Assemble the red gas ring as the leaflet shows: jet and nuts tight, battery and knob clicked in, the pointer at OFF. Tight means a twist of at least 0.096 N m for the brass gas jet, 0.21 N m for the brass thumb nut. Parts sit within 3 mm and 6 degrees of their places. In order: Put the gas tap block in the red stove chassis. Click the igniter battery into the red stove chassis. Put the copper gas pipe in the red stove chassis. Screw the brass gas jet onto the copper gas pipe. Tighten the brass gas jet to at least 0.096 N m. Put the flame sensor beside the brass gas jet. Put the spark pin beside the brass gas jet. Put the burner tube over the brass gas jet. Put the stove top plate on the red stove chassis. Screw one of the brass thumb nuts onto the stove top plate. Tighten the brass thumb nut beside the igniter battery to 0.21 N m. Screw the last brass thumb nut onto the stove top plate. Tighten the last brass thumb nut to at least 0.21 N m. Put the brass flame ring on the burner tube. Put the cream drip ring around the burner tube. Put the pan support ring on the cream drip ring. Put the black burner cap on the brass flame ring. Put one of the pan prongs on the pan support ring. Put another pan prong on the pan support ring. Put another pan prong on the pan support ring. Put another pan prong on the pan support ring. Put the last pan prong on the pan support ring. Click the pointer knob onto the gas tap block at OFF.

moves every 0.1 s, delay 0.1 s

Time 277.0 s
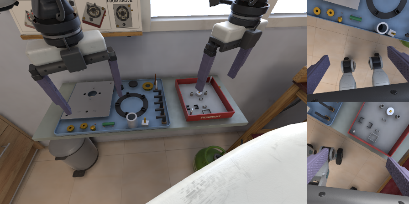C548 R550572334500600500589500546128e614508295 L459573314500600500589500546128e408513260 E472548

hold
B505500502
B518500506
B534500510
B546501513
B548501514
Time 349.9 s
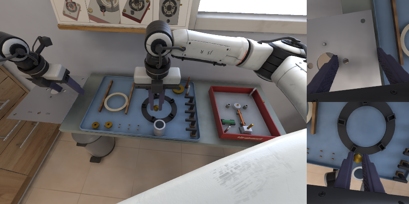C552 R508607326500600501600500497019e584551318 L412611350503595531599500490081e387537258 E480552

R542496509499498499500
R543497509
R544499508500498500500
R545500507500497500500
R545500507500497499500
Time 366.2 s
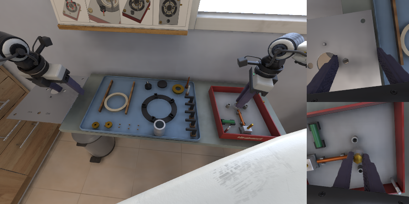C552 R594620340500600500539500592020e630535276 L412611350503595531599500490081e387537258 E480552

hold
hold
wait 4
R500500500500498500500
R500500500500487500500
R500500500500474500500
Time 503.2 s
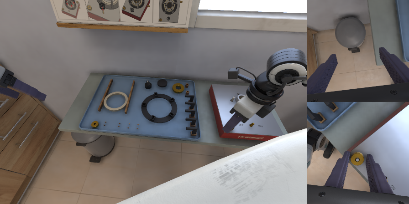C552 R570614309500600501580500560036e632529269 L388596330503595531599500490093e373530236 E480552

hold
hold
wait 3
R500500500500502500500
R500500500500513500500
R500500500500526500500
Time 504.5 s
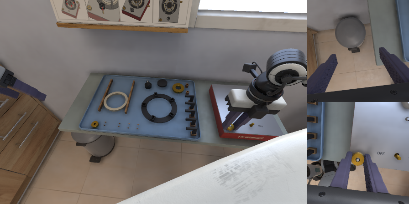C552 R570614308500600501598500480026e632529270 L388596330503595531599500490093e373530236 E480552

R500500501500551500500
R500500501500551500500
R500500500500551500500
R500500500500551500500
R499500500500551500500
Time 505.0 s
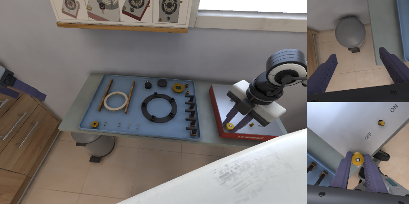C552 R570614308500600500539500408026e632529270 L388596330503595531599500490093e373530236 E480552

R499500501500551500500
R499500501500552501500
R499500501500552501500
R499500501500552500500e501503500
R500500501500552500500
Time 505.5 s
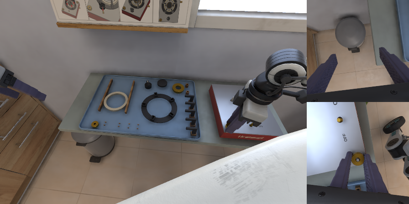C552 R570614308500600500439500421027e632530270 L388596330503595531599500490093e373530236 E480552

R501500500500552501500
R500500500500552500500
R500500500500552500500
R500500501500552500500
R500500500500553500500
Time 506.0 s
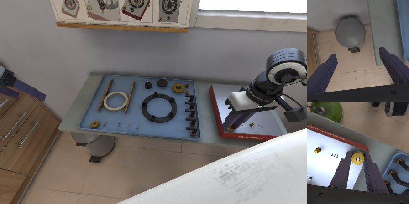C552 R570614309500600500400500506028e632529270 L388596330503595531599500490093e373530236 E480552

R500500500500553500500
R500500500500552500500
R499500500500552500500
R499500500500552500500e501504500
R499500500500552500500
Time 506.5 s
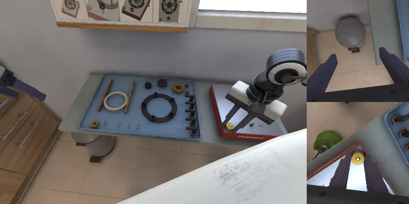C552 R570614308500600500449500586027e632530270 L388596330503595531599500490093e373530236 E480552

R500500501500551500500
R500500501500543500500
R500500501500534500500
R500500501500520500500
hold
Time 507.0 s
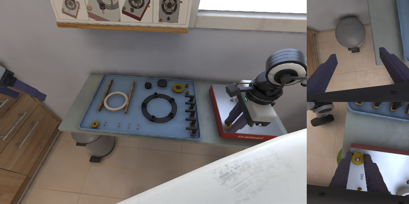C552 R570614308500600500515500599027e632530270 L388596330503595531599500490093e373530236 E480552

hold
hold
hold
hold
hold
hold
hold
R500500501501500500500
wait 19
R500500501500500500515
hold
hold
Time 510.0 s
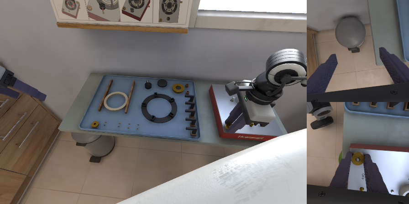C552 R570614308500600500516500599027e632530270 L388596330503595531599500490093e373530236 E480552

hold
hold
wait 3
R500496500
R500488500
R500483500
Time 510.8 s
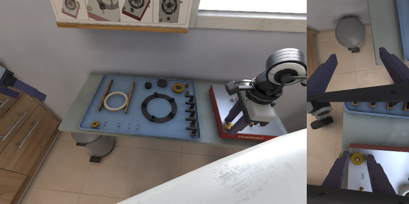C552 R570614309500600500516500599042e632530270 L388596330503595531599500490093e373530236 E480552

R500482500
R500487499
R500494500
hold
R500500500
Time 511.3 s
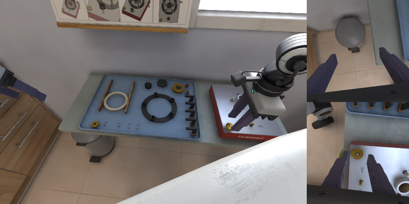C552 R570606309500600500516500599042e632529268 L388596330503595531599500490093e373530236 E480552

hold
hold
R492498501500496500500e498500510 Le500495500
R483496502500492500500
R479496503500491500500
R477497503500490500500
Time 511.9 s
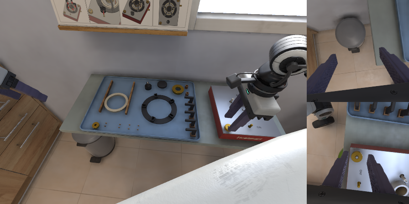C552 R566608309500600500510500599042e631532272 L388598331503595531599500490093e373531236 E480552

R469498503500487500500
R459500503500484500500
R454502504500482500500
R454503504500482500500
R455503503500482500500
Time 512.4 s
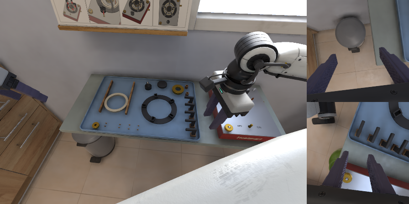C552 R548607311500600500484500599042e620547292 L388598330503595531599500490093e373531236 E480552

R455502503501482501500
R455502503501482501500
R455502503500482500500
R454502503500482500500e455502525
R454503503500482501500
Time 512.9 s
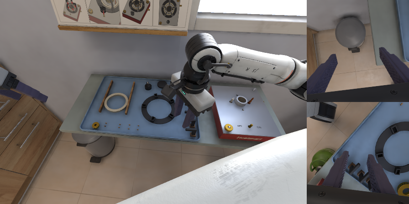C552 R520608313500600500448501586042e590558314 L388598330503595531599500490093e373531236 E480552

R455503503500482501500e458493519
R455502503500482501500e458489517
R455501504501482501500
R455501503501482501500
R455502503500482501500
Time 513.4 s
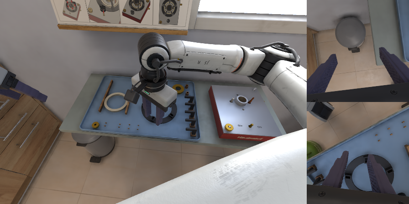C552 R498609315500600500424500565042e571555321 L388597330503595531599500490093e373531236 E480552

R455502504500482501500
R455503504500482501500
R454502503501482501500
R454502503501482501500
R454502503500482501500
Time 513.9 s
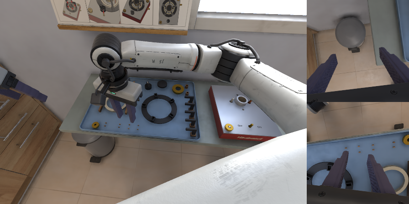C552 R470610317501600500405501532042e542553321 L388597330503595531599500490093e373531236 E480552

R455502504500482501500
R457503503501482501500
R465506502501486501500
R473510501501489501500
R478513501500491502500
